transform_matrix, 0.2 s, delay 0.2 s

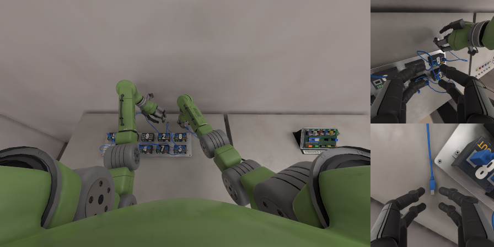R 552 -1 43, 0 0 -100, -61 79 0, 27, tips 19 -22 146, 18 21 147, -18 21 147, -18 -22 147. L 494 148 203, -8 -47 -88, -18 -86 47, 27, tips 19 22 146, 18 -21 147, -18 -21 146, -18 21 147. Base. Head 0 60. Camera 100 1 839, 49 0 -87, 0 -100 0
right matrix: -0.789 -0.615 -0.002 0.552 -0.615 0.789 -0.001 -0.001 0.002 0.000 -1.000 0.043; gripper: 0.027; thumb: 0.019 -0.022 0.146; index: 0.018 0.021 0.147; middle: -0.018 0.021 0.147; ring: -0.018 -0.022 0.147
left matrix: 0.980 -0.185 -0.078 0.494 -0.200 -0.862 -0.466 0.148 0.019 0.472 -0.881 0.203; gripper: 0.027; thumb: 0.019 0.022 0.146; index: 0.018 -0.021 0.147; middle: -0.018 -0.021 0.146; ring: -0.018 0.021 0.147
base: 0.000 0.000 0.000
head: -0.001 1.052

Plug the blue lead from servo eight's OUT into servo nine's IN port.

right matrix: -0.789 -0.615 0.015 0.552 -0.615 0.789 0.016 0.000 -0.021 0.003 -1.000 0.021; thumb: 0.019 -0.021 0.147; ring: -0.018 -0.021 0.147
left thumb: 0.019 0.021 0.146; index: 0.018 -0.022 0.147; middle: -0.018 -0.021 0.147
head: -0.003 1.053
